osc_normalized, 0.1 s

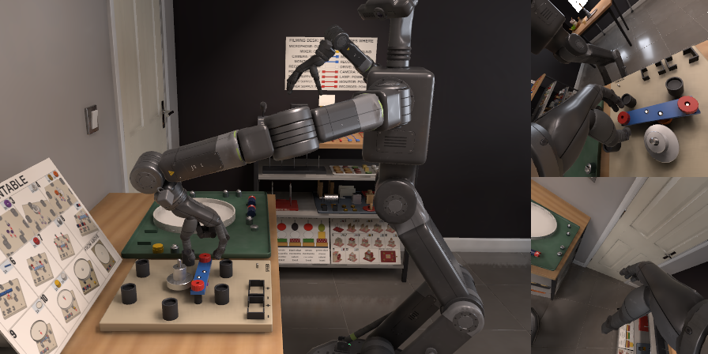R 306 -330 353, 0 0 -100, 100 0 0, 96, tips 15 -12 123, 21 106 124, 4 106 125, -13 107 122, -28 104 102. L 390 503 71, 0 0 -100, 85 53 0, 41, tips 15 -19 124, 23 -75 125, 7 -75 125, -10 -41 66, -22 -39 59. Base. Camera 40 1368 524, 23 -93 -28, -97 -24 1

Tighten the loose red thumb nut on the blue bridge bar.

[0.000, 0.000, 0.000, 0.000, 0.000, 0.000, -1.00, 0.000, 0.000, 0.000, 0.000, 0.000, 0.000, 0.000, 0.000, 0.000, 0.000, 0.000, 0.000, 0.000, 0.000, 0.000, 0.000, 0.000, 0.000, 0.013, 0.002, 0.176, 0.15, 0.000, 0.000, 0.000, 0.000, 0.000, 0.000, 0.000, 0.000, 0.000, 0.000, 0.000, 0.000, 0.000, 0.000, 0.000, 0.000, 0.000, 0.000]
